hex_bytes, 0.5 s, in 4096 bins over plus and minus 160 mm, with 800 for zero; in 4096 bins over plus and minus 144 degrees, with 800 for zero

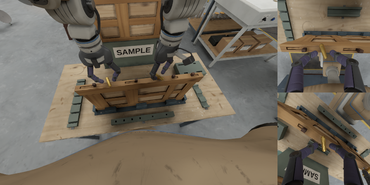R 89 308 257, 0 100 0, -75 0 -66, 30, tips 0 -23 146, 0 23 147. L -127 307 228, 0 100 -1, 98 0 19, 33, tips 0 25 146, 0 -24 147. Base. Camera 610, 0 88 48, 100 0 0

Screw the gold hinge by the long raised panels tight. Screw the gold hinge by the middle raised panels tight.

8098037BA7FF801486BFE8007EE8028008008007F38037BB8007FE486BD1800800800800800800800800800
